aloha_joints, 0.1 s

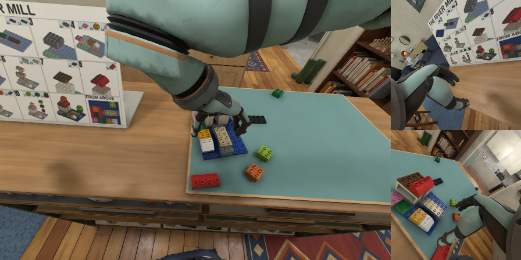R joints 144 45 -95 110 -117 145 -62, 427 -93 122, 2 0 -100, 1 -100 0, 77, tips 13 -5 104, 18 85 105, 3 85 106. L joints 153 104 -103 136 130 -125 139, 437 321 151, 0 0 -100, -77 -64 0, 44, tips 12 -11 104, 18 -67 105, 3 -67 105. Torso joints 107. Base. Head -9 32. Camera 250 -12 347, 63 -13 -77, -14 -99 5
[2.662, 1.813, -1.806, 2.378, 2.269, -2.174, 2.428, 0.55, 0.012, -0.011, 0.104, 0.018, -0.067, 0.105, 0.003, -0.067, 0.105, 2.510, 0.790, -1.654, 1.928, -2.043, 2.534, -1.079, 0.96, 0.013, -0.005, 0.104, 0.018, 0.085, 0.105, 0.003, 0.085, 0.106, 0.107, 0.000, 0.000, 0.000, -0.149, 0.551]

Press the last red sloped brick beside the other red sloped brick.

[2.667, 1.814, -1.803, 2.377, 2.276, -2.181, 2.430, 0.55, 0.012, -0.011, 0.104, 0.018, -0.068, 0.105, 0.003, -0.067, 0.105, 2.499, 0.745, -1.594, 1.997, -1.929, 2.497, -0.891, 0.96, 0.013, -0.005, 0.104, 0.017, 0.084, 0.105, 0.003, 0.085, 0.106, 0.105, 0.000, 0.000, 0.000, -0.149, 0.551]
